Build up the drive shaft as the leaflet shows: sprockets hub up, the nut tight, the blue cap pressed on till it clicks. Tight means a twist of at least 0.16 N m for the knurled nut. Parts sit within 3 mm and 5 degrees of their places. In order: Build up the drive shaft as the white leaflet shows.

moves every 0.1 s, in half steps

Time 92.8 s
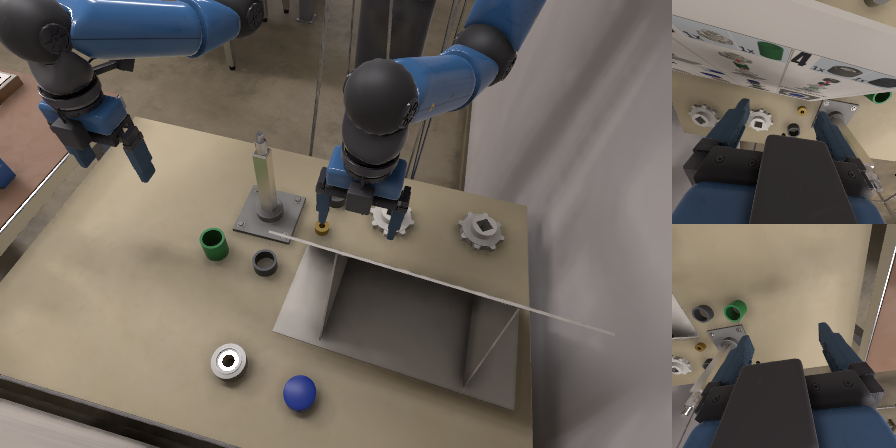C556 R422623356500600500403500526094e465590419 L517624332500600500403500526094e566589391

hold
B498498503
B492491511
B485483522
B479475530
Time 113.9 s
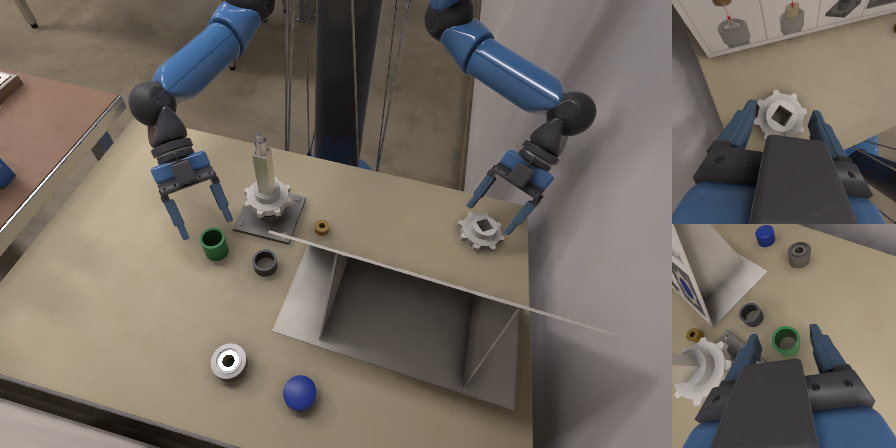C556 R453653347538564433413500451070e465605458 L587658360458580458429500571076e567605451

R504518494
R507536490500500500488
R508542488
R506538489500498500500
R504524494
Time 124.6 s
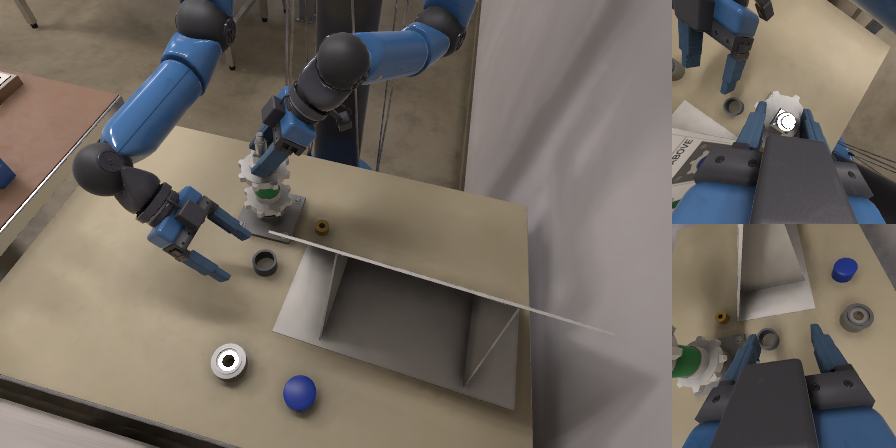C556 R468647330572566478470500404073e451598418 L475630368441580490484500599049e559604433

hold
hold
L500504500500502500521
hold
hold
hold
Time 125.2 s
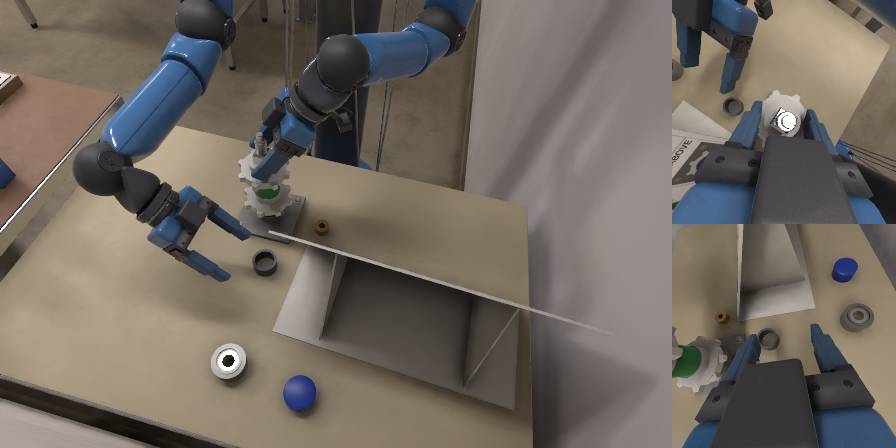C556 R468647330572566478470500404073e451598418 L475631368440580491485500599067e559604433

L500500500
hold
R506506508499500498500 L507488501
R519518522499498498500 L519474503
R531530534497496499500 L536462506502498499500
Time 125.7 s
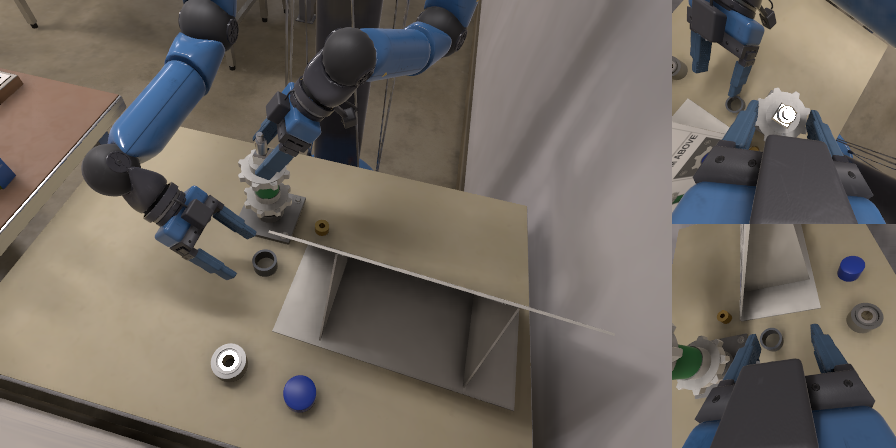C556 R471650333573565478471500404073e452599420 L478627369441580491484500599070e560604434

R533540540498496496500 L555456510501494497500
R528540533499496498500 L567478514501486493492
R519534518 L566518514503478488500
R510524507 L559546513504474485486
R503510501 L551558510504472485500
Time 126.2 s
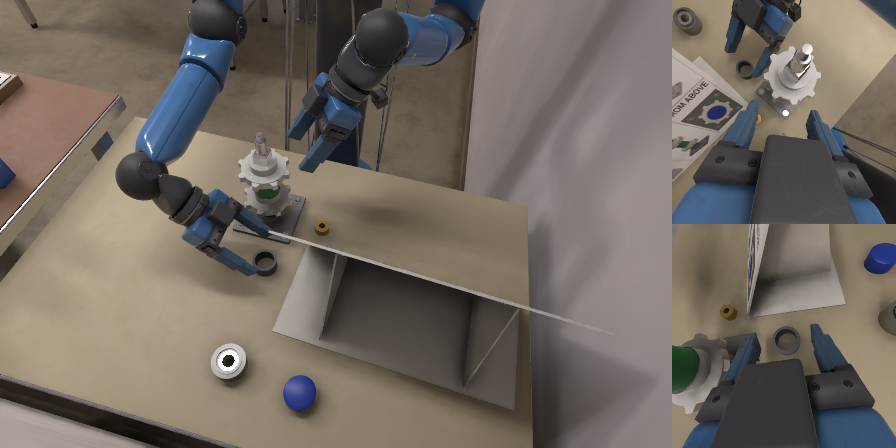C556 R477659339574564480474499404073e455601425 L495629372451585483467500594066e567605442

L541558508505474487500
L534550507506478489500
L524538505505484491500
L517528503502488495500
L510516502
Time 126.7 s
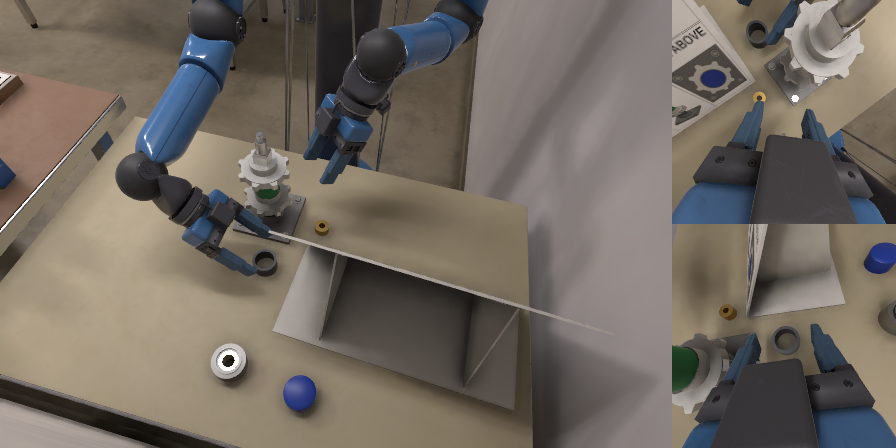C556 R477659339574564480474499404073e455601425 L502640373461590479451500587056e571605448

L503506503501498497500
hold
hold
L500500500
R504508500
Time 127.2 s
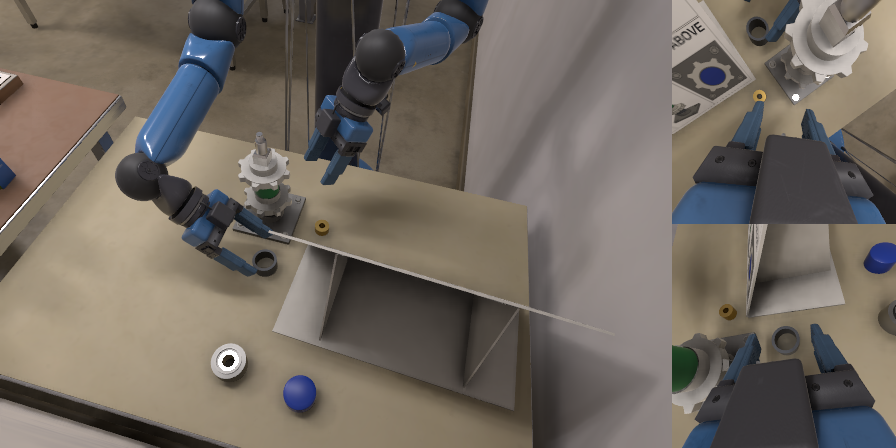C556 R477659339574564479474499404073e455601425 L502641373462590479451500587056e571605448

R510524498
R514534496502500499485
R514536498
R510526498
hold
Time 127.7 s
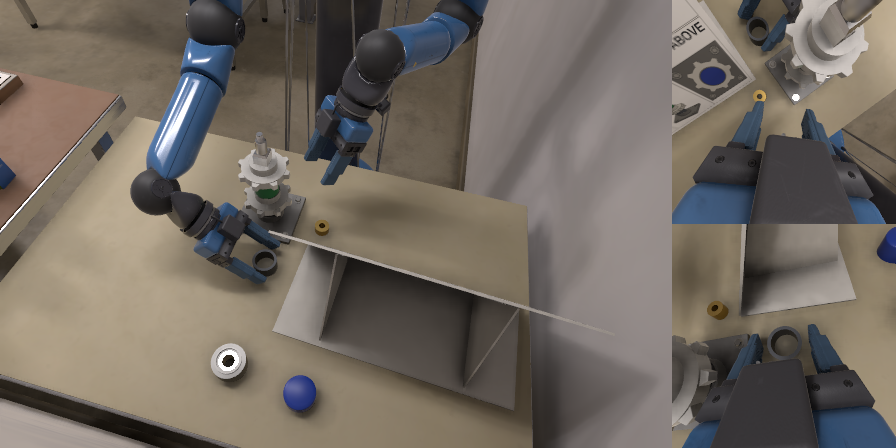C556 R480667338574564480474501404059e455600422 L502641373462590479451500587056e571605448

R500502500
R501500502500500500460
R501500502500500500460
R500500500500500500460
R500500500500500500490
R500500500500500500490
R500500500500500500490
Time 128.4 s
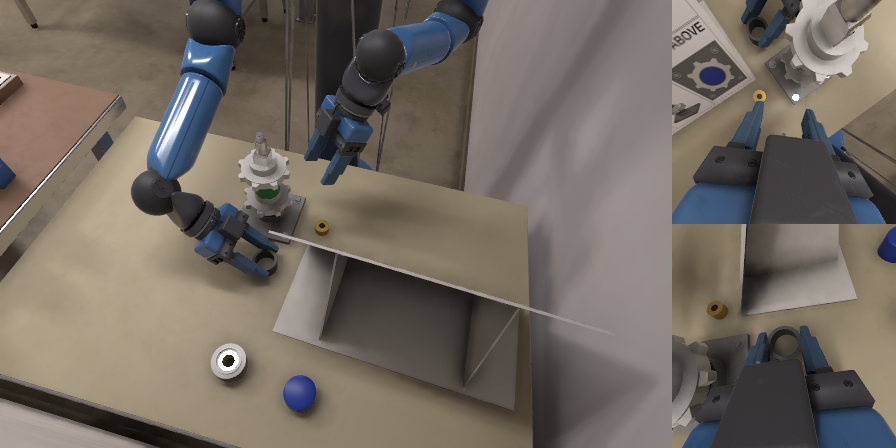C556 R480667338574564480474500404045e455600422 L502641373462590479451500587056e571605448

hold
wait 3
R499474498
R497446499
R494422496
R491402495499500498500
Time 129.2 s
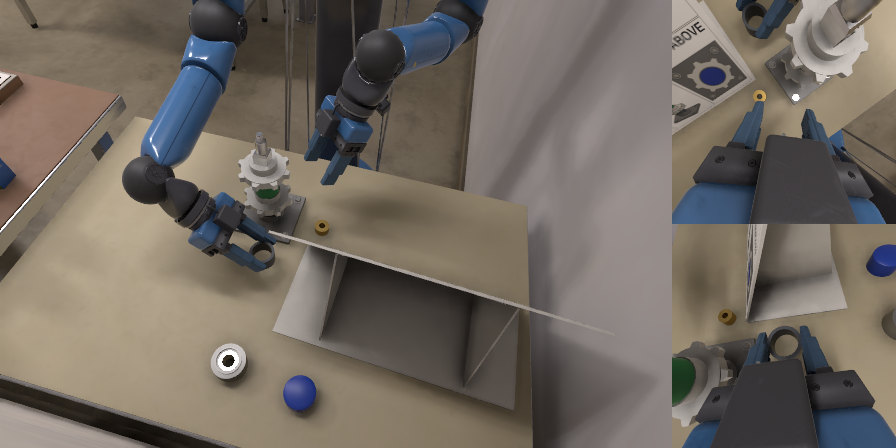C556 R479657337574564480473500404045e455601425 L502641373462590479451500587056e571606448

R490394502498502496500
R494392511
R500394524501504497500
R503396536501506497500
R503400547499506498500
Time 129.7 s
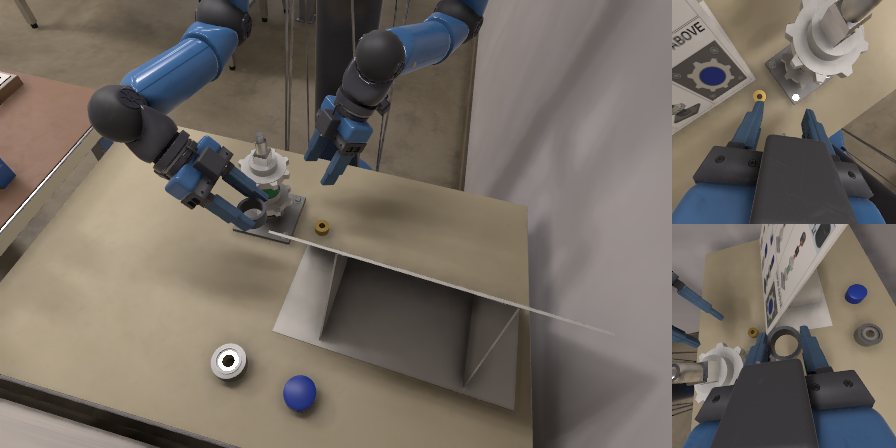C556 R478630341574564477470500405045e456603432 L502641373462590479451500587056e571605448

R505404555499506498500
R507410560501506497500
R506420567501506497500
R505450570502504499500
R504480568501504502500
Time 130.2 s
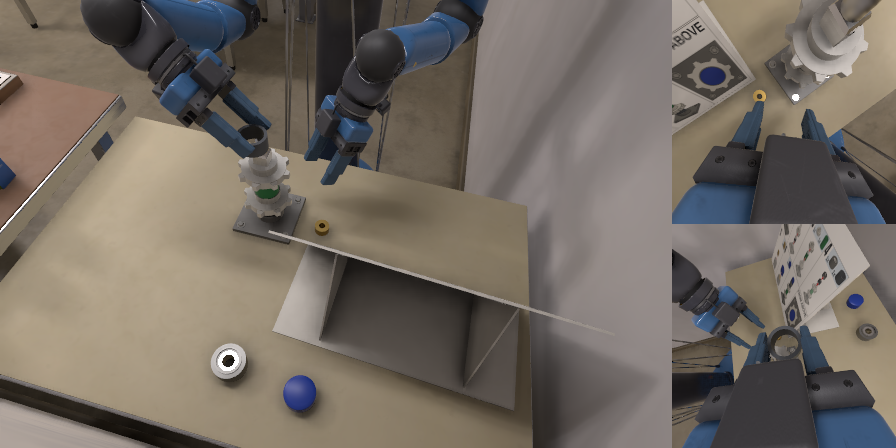C556 R479606359572563472463500407045e459605443 L502641373462590479451500587056e571605448

R502500554
R503510536502502499500
R501508517
R500504504
hold
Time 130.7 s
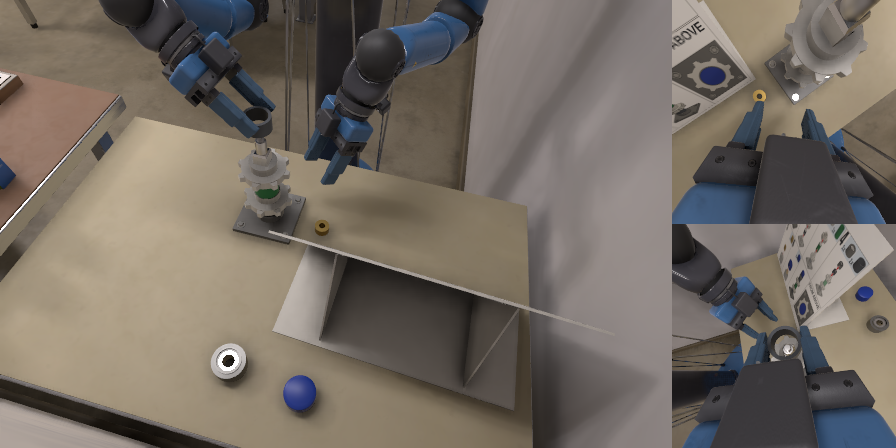C556 R480607368571564471462500408045e462606452 L502641374462590479451500587056e571605448

hold
R500520500499500503500
R501540502
R501550502
R500552500
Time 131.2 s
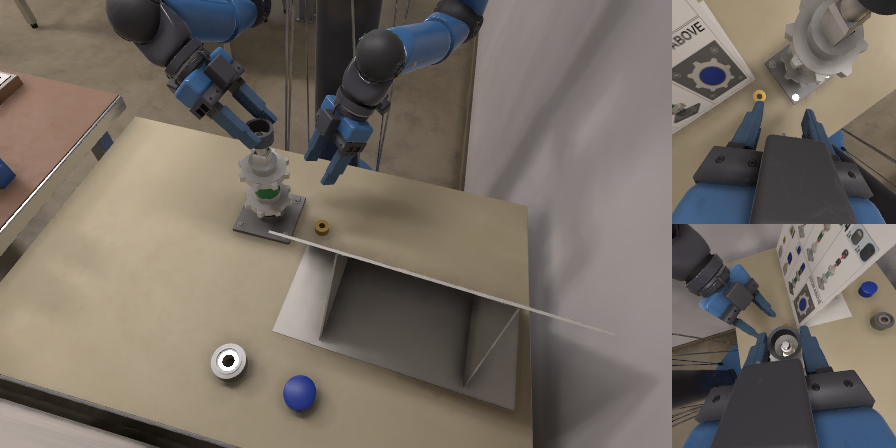C556 R480614368571564471462500408045e463605455 L502641373462590479451500587056e571605448

R500540500
R500526500
R500522500
R500522500
R500522500
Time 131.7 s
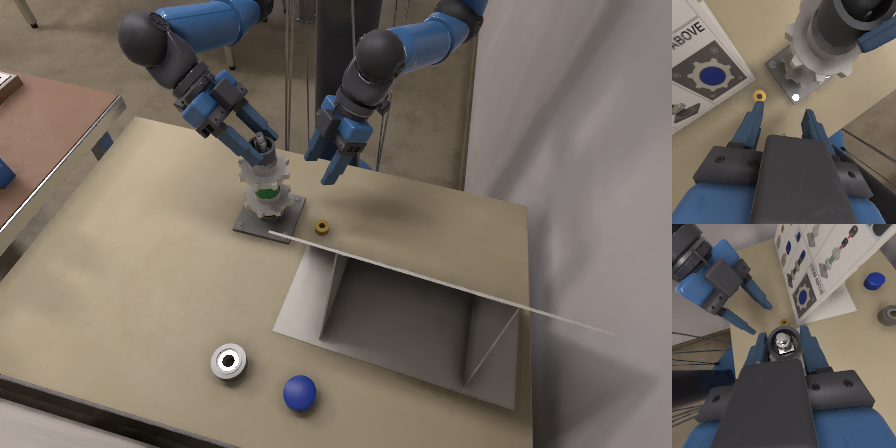C556 R480623368571564471462500408045e464605458 L502641373462590479451500587056e571605448

R500520500
R500514500
hold
hold
R500506500501500502521
hold
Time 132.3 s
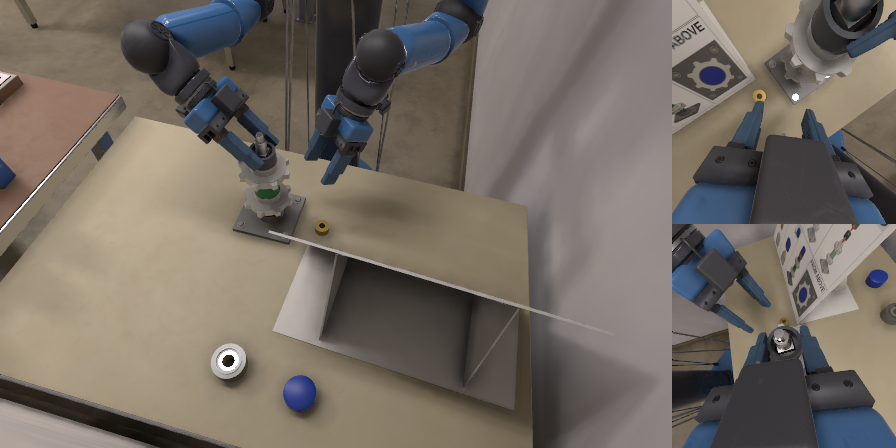C556 R480625368571564471462500408045e464605458 L502641374462590479451500587056e571605448

hold
hold
R500498500
hold
R491490504
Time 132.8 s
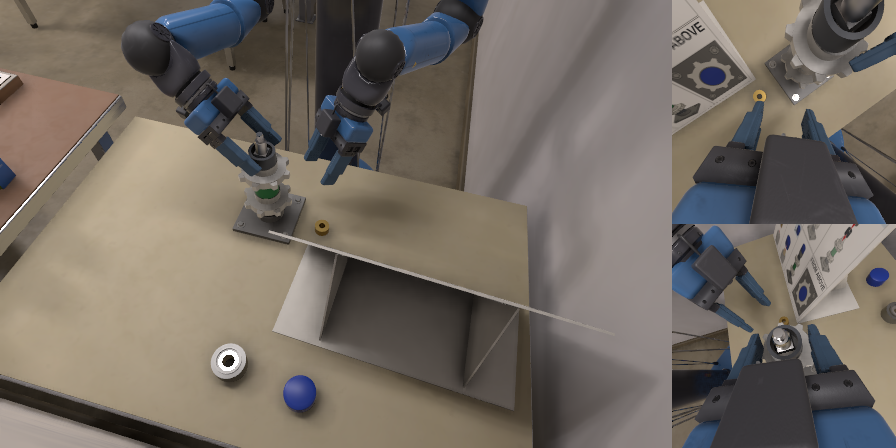C556 R480626368570565471462500408066e464605458 L502641373462590479451500587056e571606448

R474476511
R450464505500504500500
R428464486500510500500
R428478456500518500504
R442502421500526500500
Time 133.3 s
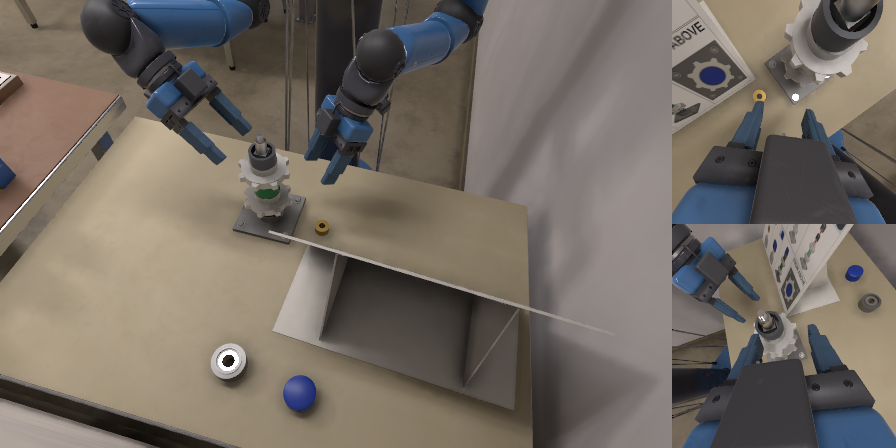C556 R466619365568565465455500411066e462606452 L502641374462590479451500587056e571605448

R464522400500530500508
R485534393500532500500
R498540393500534500503
R505544395498532501500
R509546397499532503504
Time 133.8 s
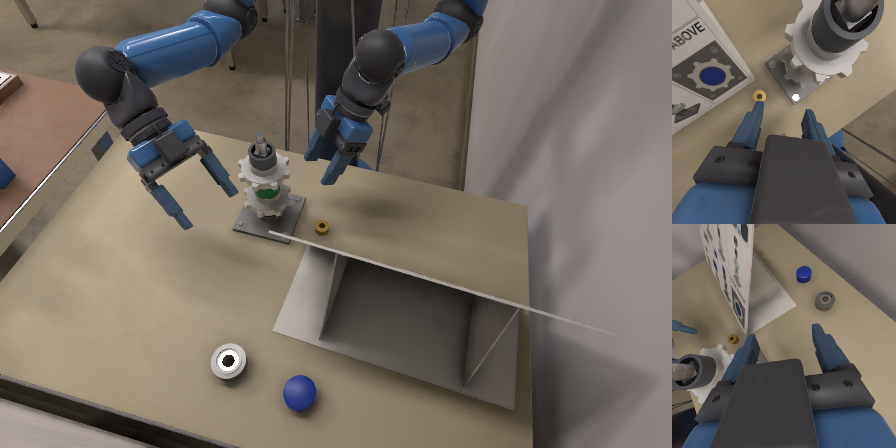C556 R461628336556564447431500427077e457605440 L502641373462590479451500587056e571605448

R510548399501532502500
R510550399498532501500
R510552399498530501500
R512554405498528501500
R514556408498528501500
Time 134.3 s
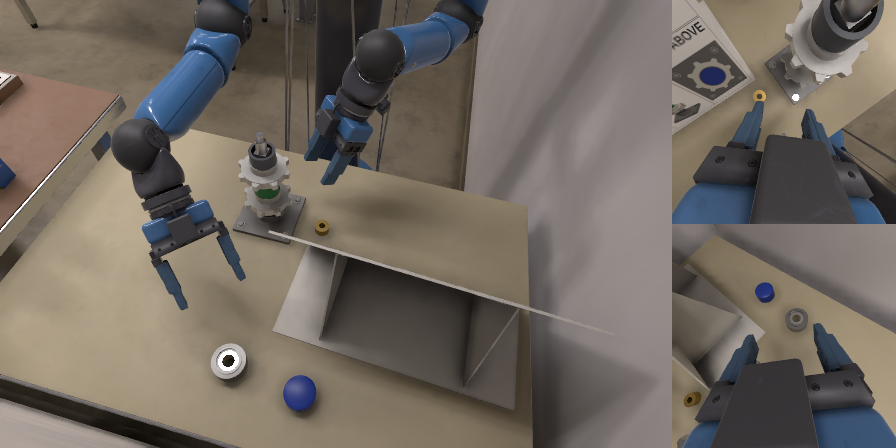C556 R464642308539564434414500449081e457601426 L502641373462590479451500587056e571605448

R513560422500524500500
R512558440500516500500
R512552458500510500500
R507540477
R504526489499502503500
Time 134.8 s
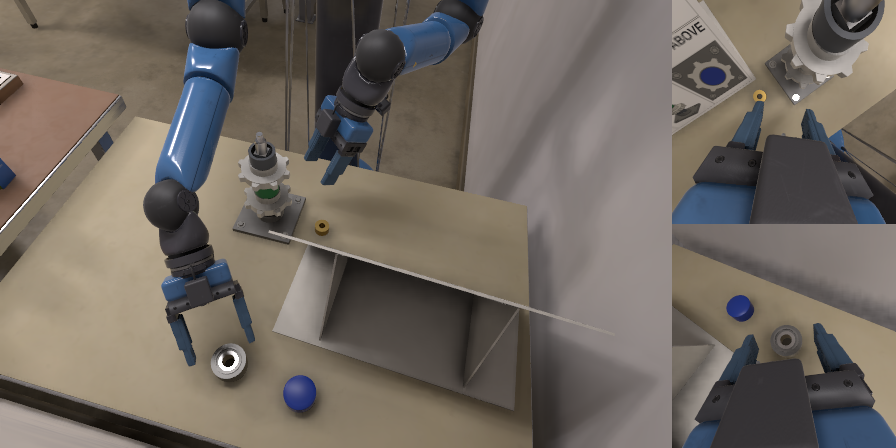C556 R466657293530564429408500461081e458595411 L502641373462590479451500587056e571605448

hold
hold
R501500502
hold
R501510497
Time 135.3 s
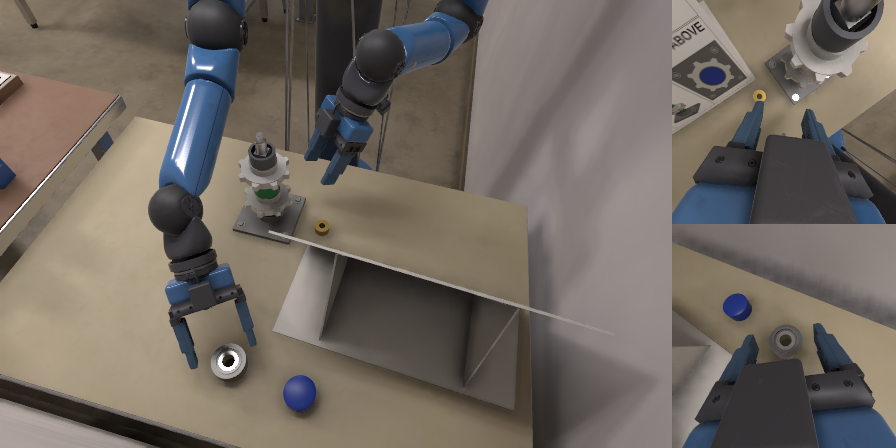C556 R467658293529564429408499462081e458595410 L502641373462590479451500587056e571605448

R505526491501500497500
R506536489501502497487
R507538490
R506530493
hold
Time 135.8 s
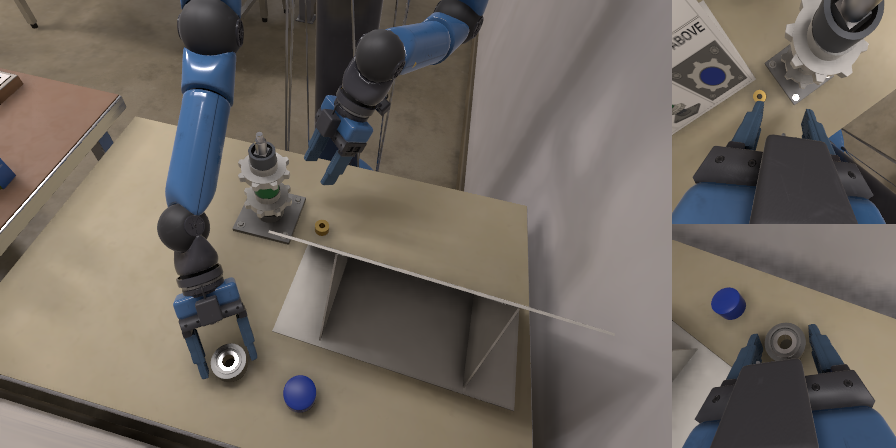C556 R468667290529564429407500462068e458590401 L502641373462590479451500587056e571605448

hold
hold
R501500502500500500460
R500500500500500500460
R500500500502500499460
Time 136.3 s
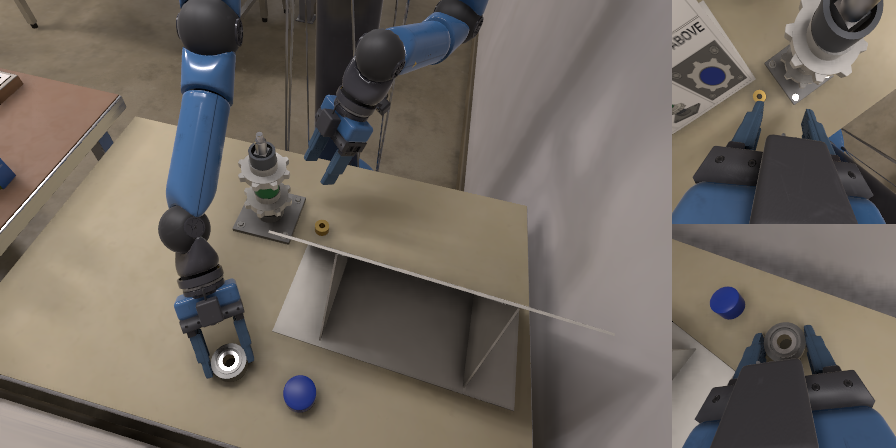C556 R468667290529564429407500462056e458590401 L502641373462590479451500587056e571605448

R500500500500500500490
R500500500500500500490
R500500500500500500490
hold
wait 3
R500496500 L500496500
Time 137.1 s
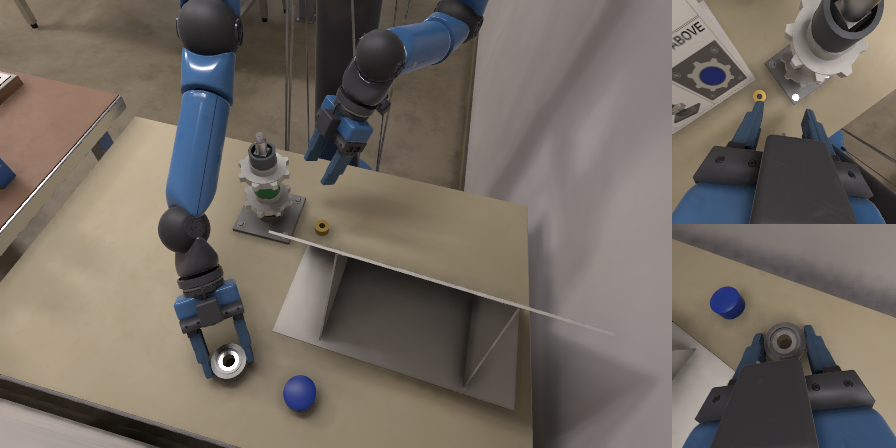C556 R468667290529564429407500462056e458590401 L502641373462590479451500587056e571605448

R500486500e499484498 L500484500e501486502
R500468500e500464496 L500468500e501468502
R500450500e500458500 L500456500e500456500
R501442502e500464511 L501448502e500456500
R501442502e500466511 L501446502e500458500
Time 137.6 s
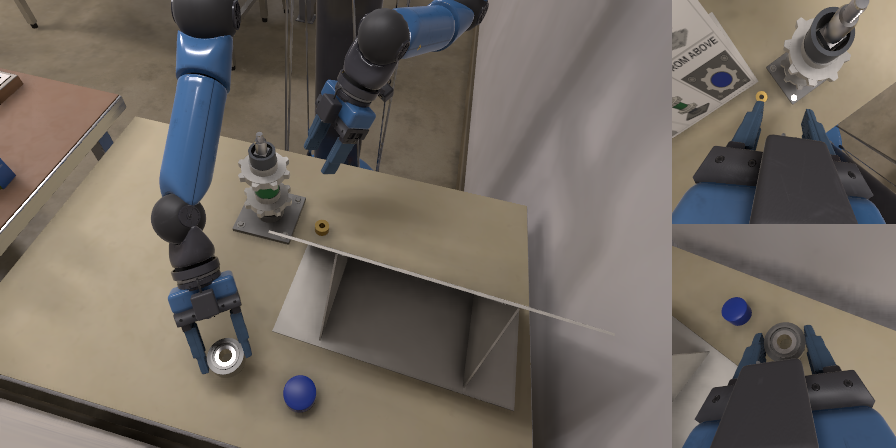C556 R468658290529564429407501462056e458582402 L502631373462590479451500587056e571597448

R500452500e500462504 L501456502e500460500
R500458500e500462500 L500460500e501460502
R500458500e500460500 L500462500e501460502
R500458500e500458500 L500460500e501458502
R501460502e499456498 L501462502e501458502
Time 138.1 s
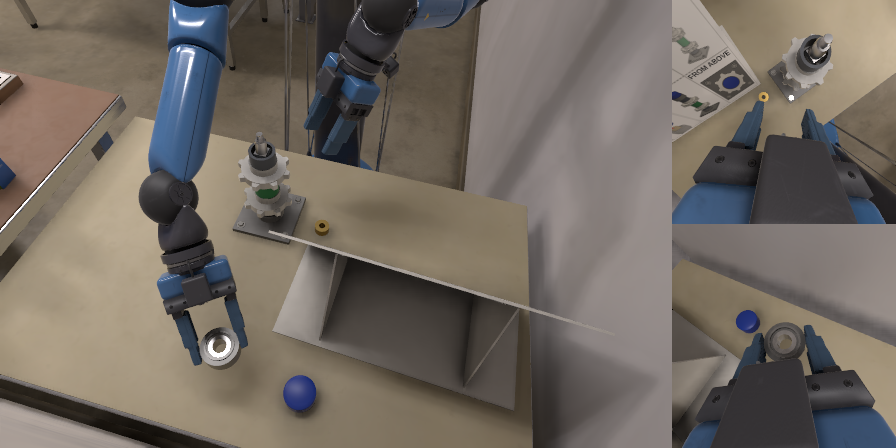C556 R468647290529564429407501462056e458571402 L502621373462590479451500587056e571586448

R501468502e500454489 L499472503e502460504
L499488503
hold
hold
hold
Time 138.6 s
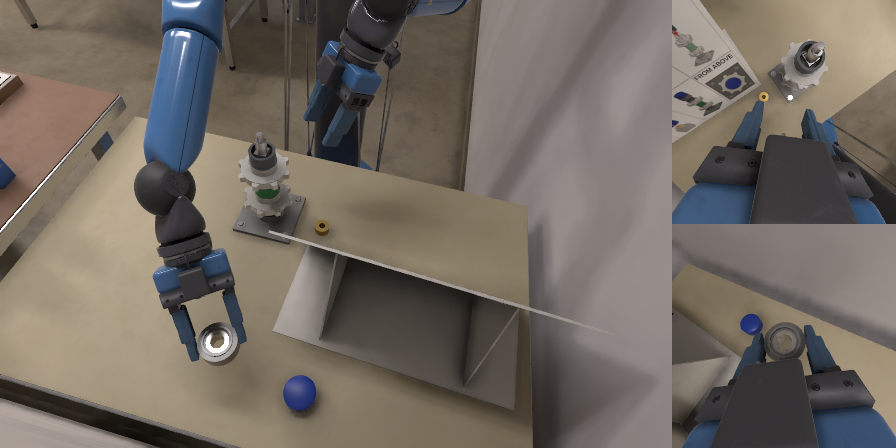C556 R468642290529564429407500462056e458565401 L502616373462590479451500587056e571581448

hold
R503484521500492500500 L504504498501492497500
R504470544500486500500 L506512495502484495500
R506456567498480501500 L509522491504476494500
R511444583497472499500 L510526489505470491500
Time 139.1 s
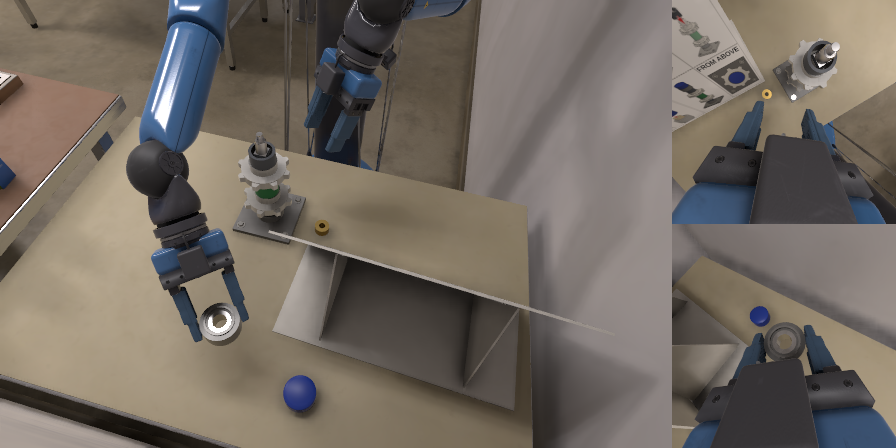C556 R469637299535565432411500454056e458572413 L503619372467592477442500581056e571581447

R512440591497470499500 L512530488507468490500
R513440593499470498500 L511530486509466491500
R516442594499468498500 L511532486509466491500
R515442592499468498500 L512532488509466491500
R515442592499468498500 L512530488510466493500
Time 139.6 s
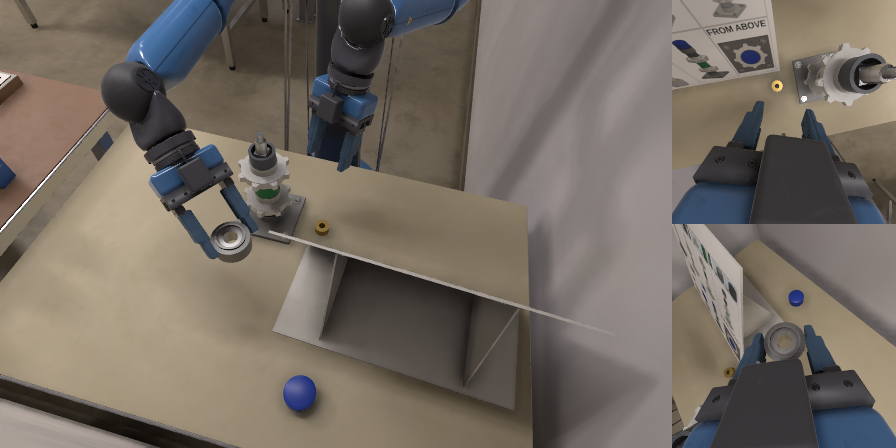C556 R473621324553564445428500430056e458579435 L506628368483596476419500558056e567581443

R516440594499466498500 L512530488510466493500
R515442596499466498500 L510530489511466495500
R515446596499468498500 L510530489511466495500
R515452596499466498500 L508530490511466495500
R515460596500464500500 L507532492512466497500
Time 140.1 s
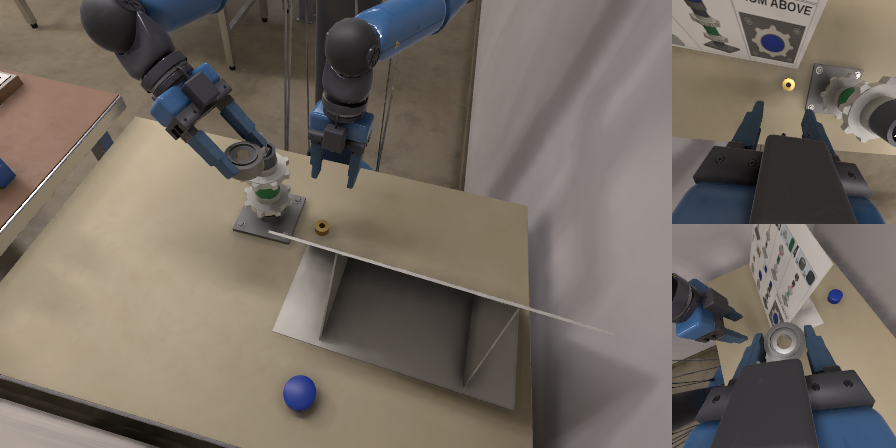C556 R476607348566564461450500414056e461581448 L509636365494598482405500532056e562580437

R513480586500468500500 L508532490512466497500
R511500569500474500500 L508534488513466499500
R509508549499480498500 L508536488513466499500
R505512531501486497500 L506538489511468500500
R503508516502492499500 L492542493510468502500
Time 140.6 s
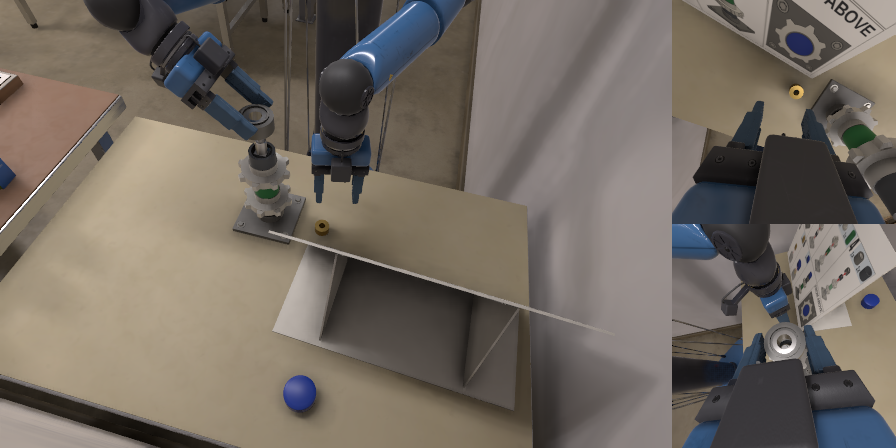C556 R479606368574564479473500404056e463581454 L511647362500600494400500496056e557578429

L479548498510468502500
L471552500507474501500
L471554498503480501500
L480546496
L491532495500498500500
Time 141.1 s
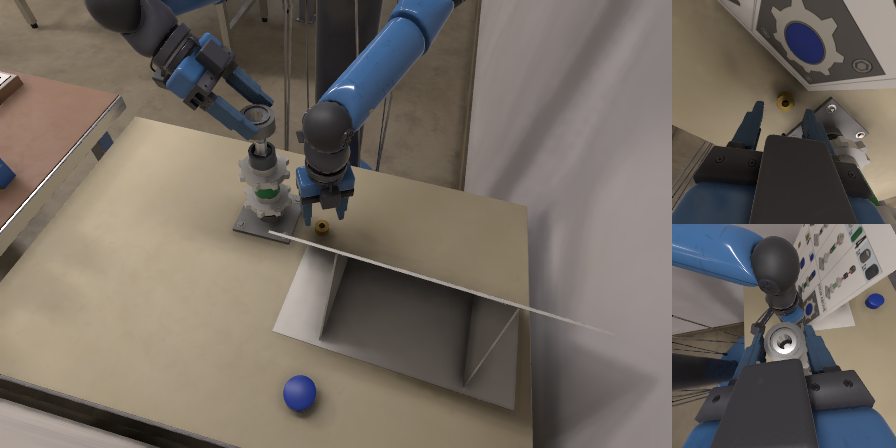C556 R479606368574564480474500403056e463581454 L505662361500600500403500475056e550574420

L498514496
L502502499
hold
hold
hold
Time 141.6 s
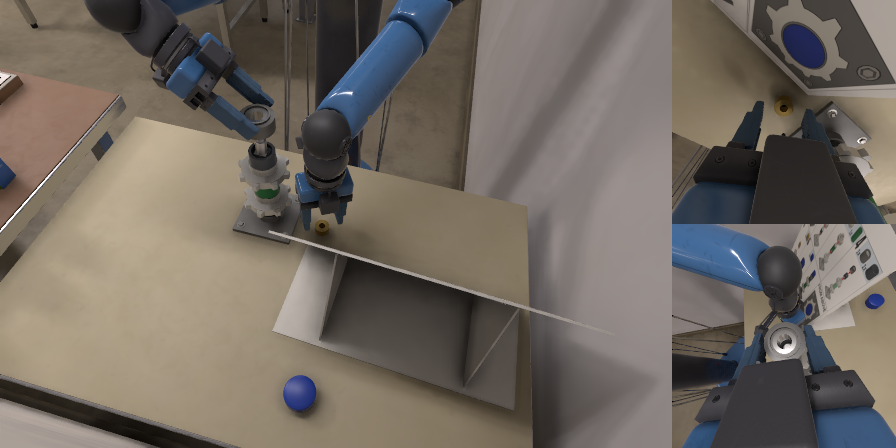C556 R479606368574564480474500403056e463581454 L505664360500600500403500475056e549574419

hold
R500518500 L500510500
R500536500 L500522500500498500486
R500534500 L498526501
R498524501 L498522501498500501460
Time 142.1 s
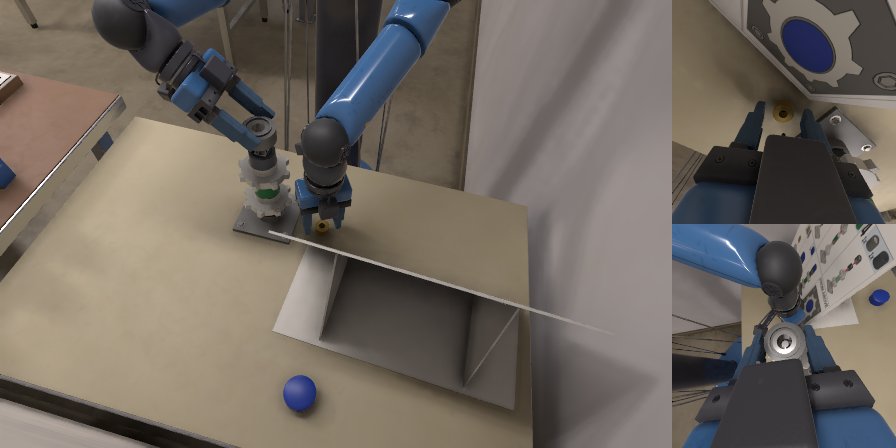C556 R479613368574564480474500403056e463581454 L504668360500600500404500474045e547573417

R498522501498500501500 L500512500498500501460
R501522502 L500502500500500500462
R500522500
R498522501
R498512501
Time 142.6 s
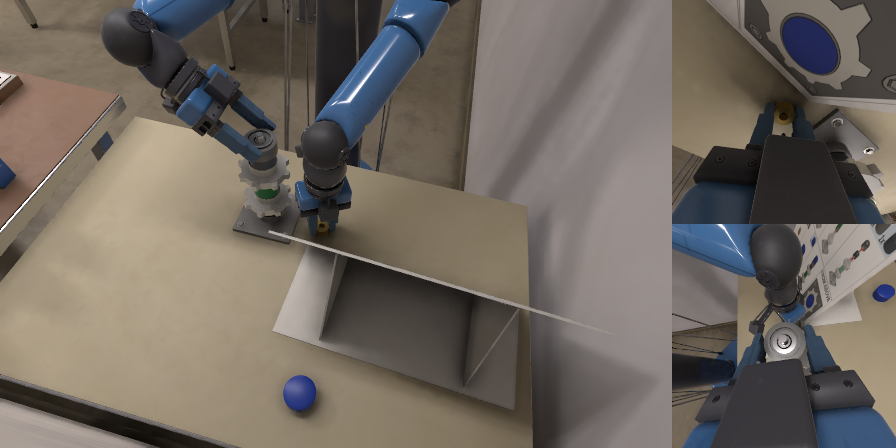C556 R479619368574564480474500403056e463581455 L504669360500600500403500474029e547572416

hold
R500502500
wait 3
R500504500500500500520
hold
L500500500
hold
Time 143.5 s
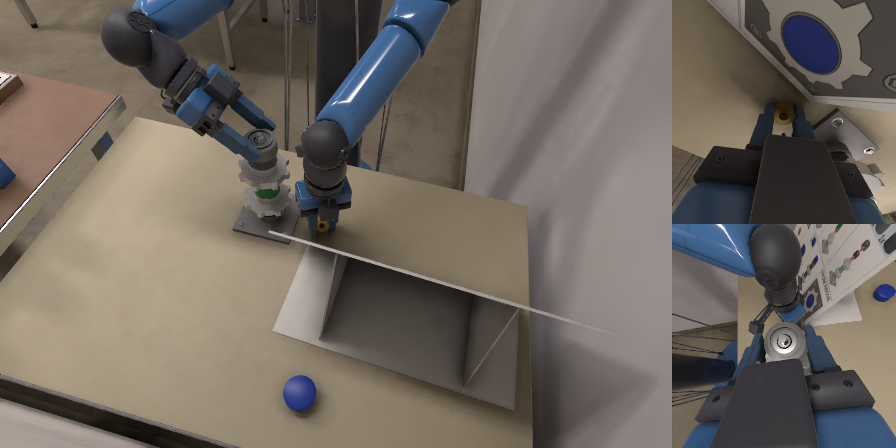C556 R479619368574564480474500403064e463581455 L504669360500600500403500474029e547572416

hold
hold
R493492503 L500488500
R479480507 L502468499
R459470505 L507444497501494502500
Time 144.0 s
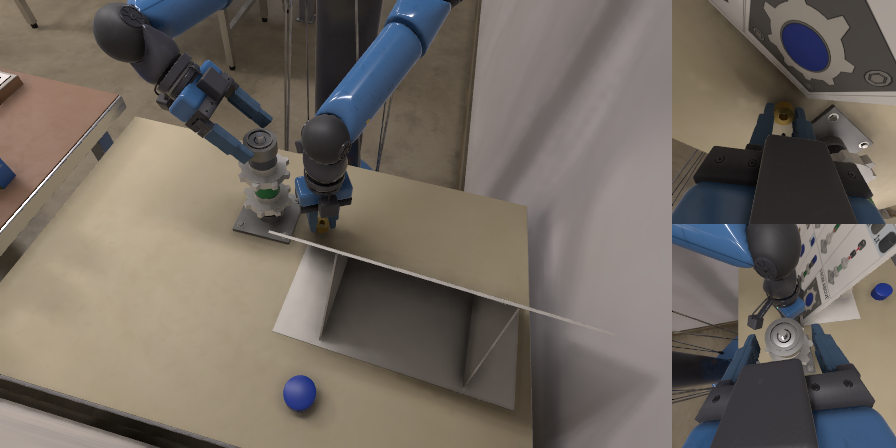C556 R476617369574564480474500403076e463581455 L505664360500600500404500473029e548573418

R437468497500502500500 L515422493503488501500
R429486479501504502500 L511410491504480500500
R434514455501504502500 L500404491504470500500
R448538438500506500503 L487404495504466500500
R467550431500508500500 L472408502502466499500
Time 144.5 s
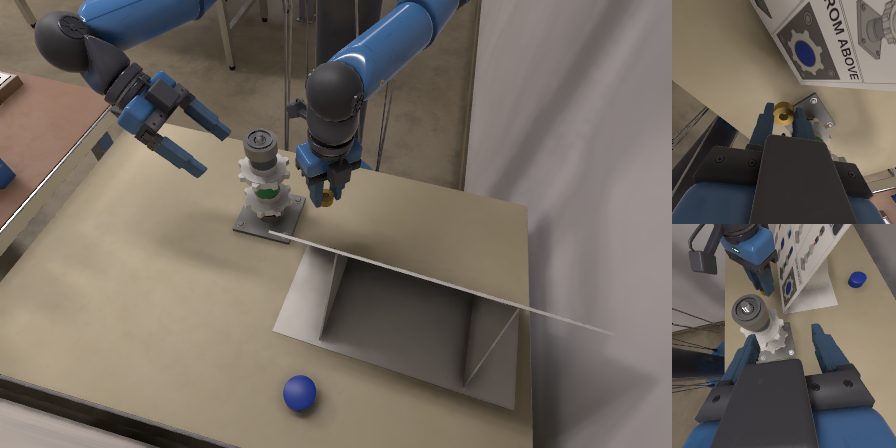C556 R459619358573564477470500405076e457580443 L504639358498600502413499451029e552576422

R480550437501508502500 L466412507502466499500
R489542446501508502500 L467414508502464499500
R495532459499506503500 L465418509500464500500
R498524470499506503500 L463420510500466500500
R499514483 L459428512500466500500
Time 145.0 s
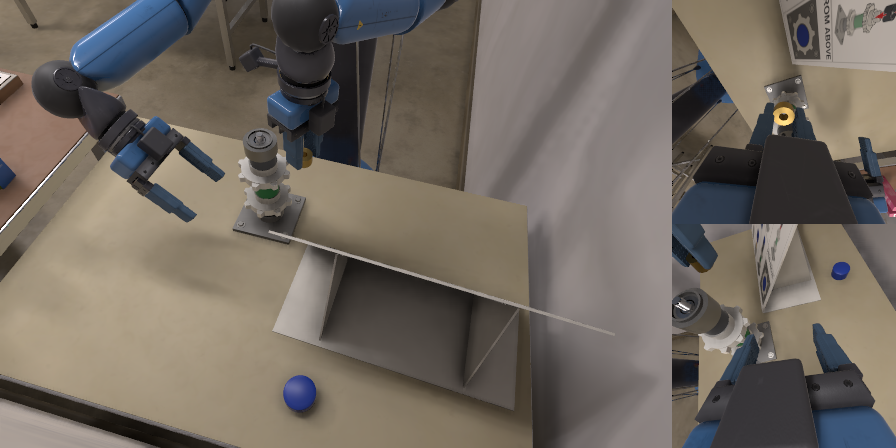C556 R457629346571565473465500406079e452578432 L494616361498600501434499425029e547574420

R499506492 L454440514500464500500
L447452519500466500500
L443464524500468500500
R499498503 L446480526499470498500
L457496526498474496500
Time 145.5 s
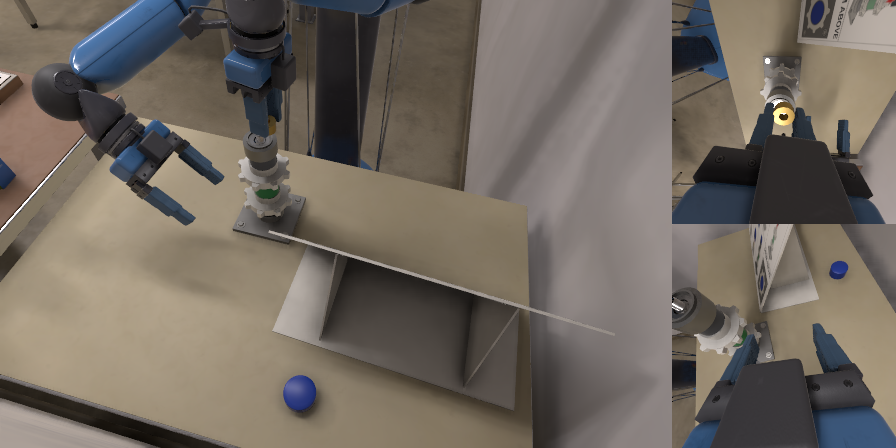C556 R457629346571565473464500407079e452578432 L480607367499600500461500408029e539570418

L472510521499482498500
L487520510500492500500
L497520503500498500500
L500510500
hold
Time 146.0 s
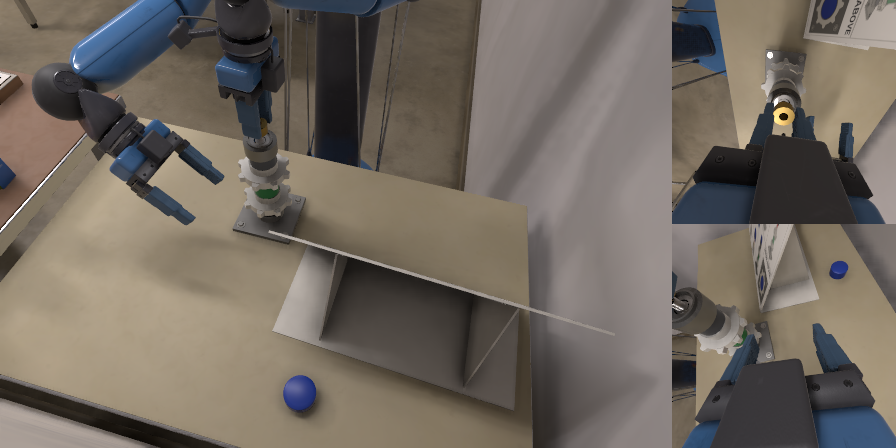C556 R457629346571565473464500407079e452578432 L477610369500600500466500406029e537570419

hold
hold
hold
L501506502
L501512502
L500514500
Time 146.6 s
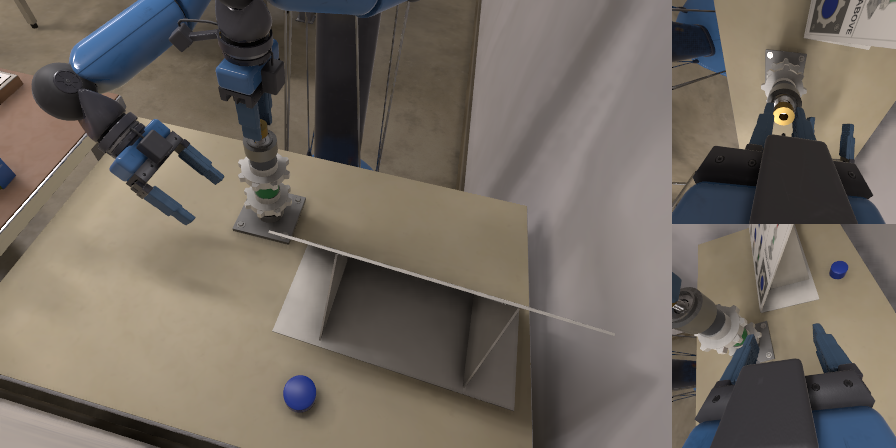C556 R457629346571565473464500407079e452578432 L477612369500600500466500406029e537570419

L500512500502506499500
L500506500500542500500
L500502500500582500500
R500500500 L500502500500598500500
L501502502500600500500
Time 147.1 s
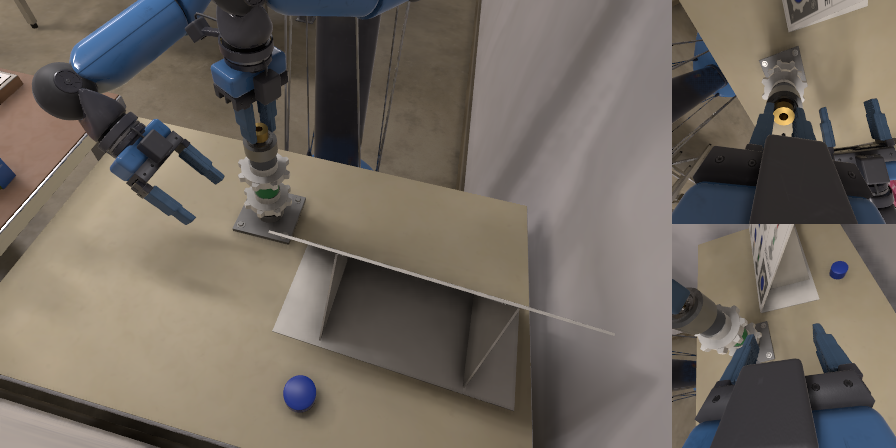C556 R457629346571565473464500407079e452578432 L477613369500600500424500435029e537570419

L501502502500600500500
L501502502500600500500
L501502502500600500500
L501500502500600500500
L501500502500600500500
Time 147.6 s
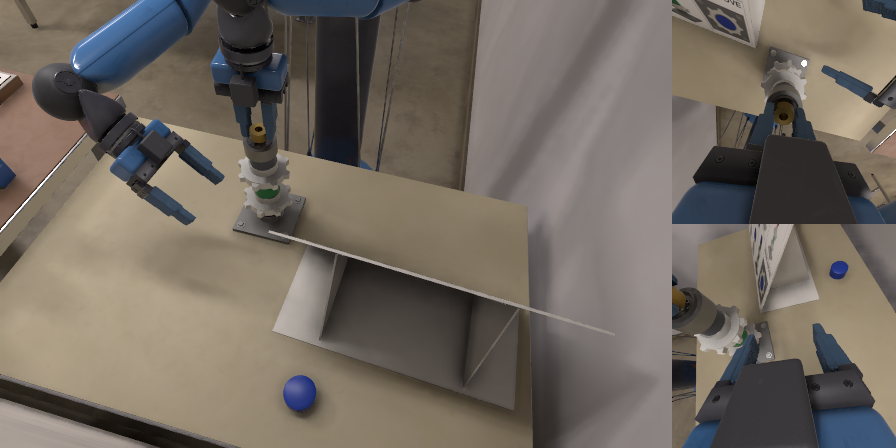C556 R457629346571565473464500407079e452578432 L477613369500600500401500515029e538570419

L501500502500600500500
L500500500500600500500
L500500500500600500500
L500500500500600500500
L500500500500600500500
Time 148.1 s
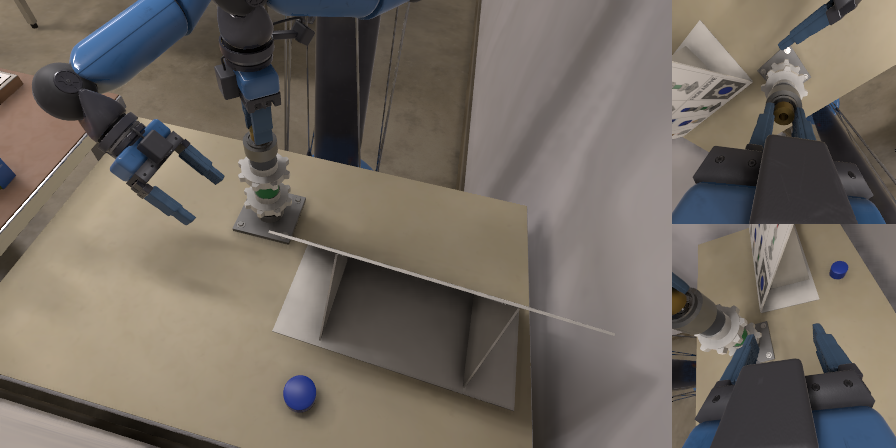C556 R457629346571565473464500407079e452578432 L478613369500600500465500594029e538570419

L500500500500600500500
L500500500500600500500
L500500500500600500500
L500498500500600500500
L500498500500600500500
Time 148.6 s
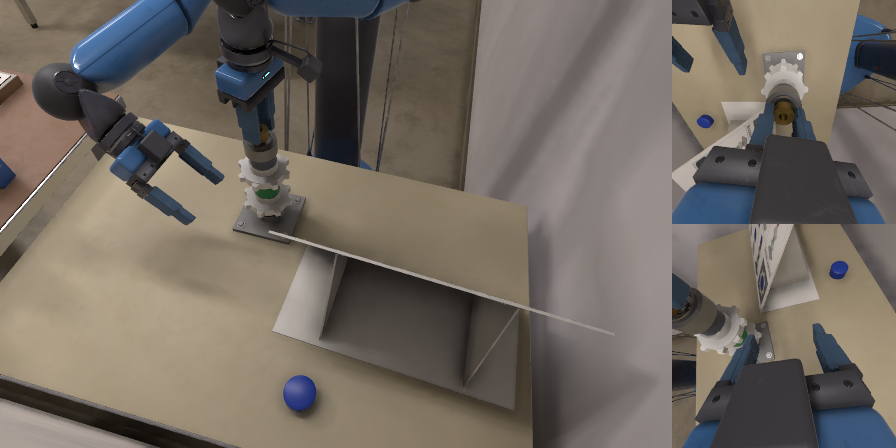C556 R457629346571565473464500407079e452578432 L478614369500600500556500583029e538570419

L500498500500600500500
L500500500500600500500
L500500500500600500500
L500500500500598500500
L500500500500598500500
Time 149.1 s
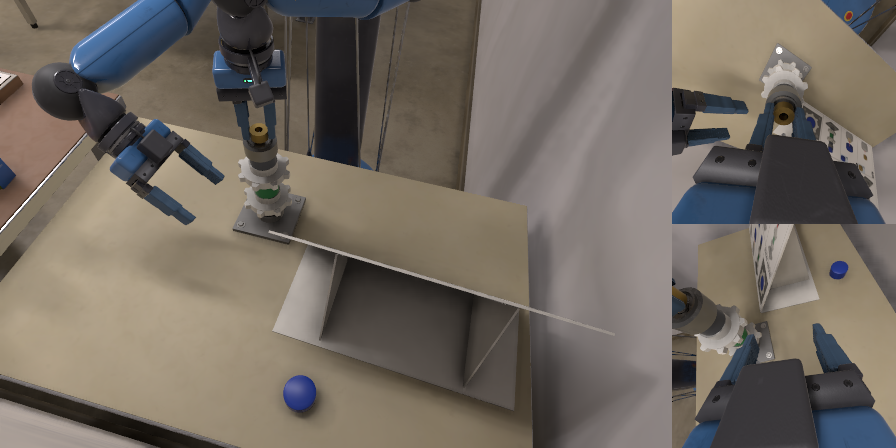C556 R457629346571565473464500407079e452578432 L477614369500600500600500502029e537570419

L500500500500600500500
L500500500500594500500
L500498500500558500500
L500498500500520500500
hold
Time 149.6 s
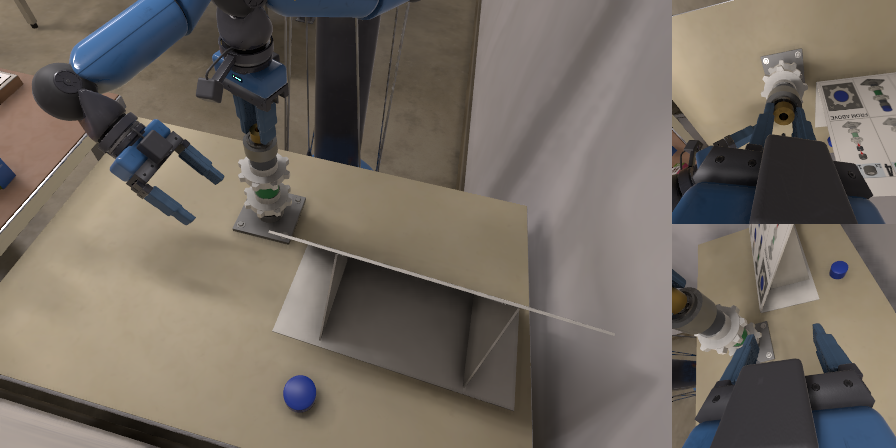C556 R457629346571565473464500407079e452578432 L477614369500600500581500442029e537570419

hold
L500500500500500500511
hold
hold
hold
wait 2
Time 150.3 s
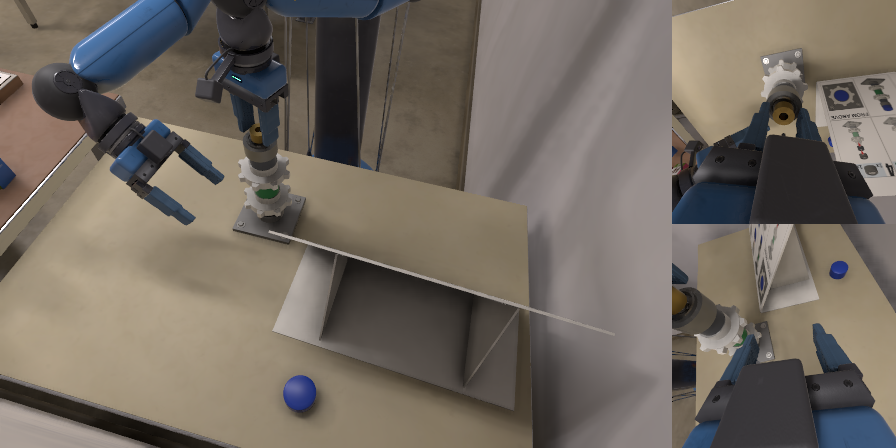C556 R457629346571565473464500407079e452578432 L477614369500600500581500441040e537570419

L500498500500492500500
L501498502500454500500
L501500502500414500500
L500500500500396500500
L500500500500392500500
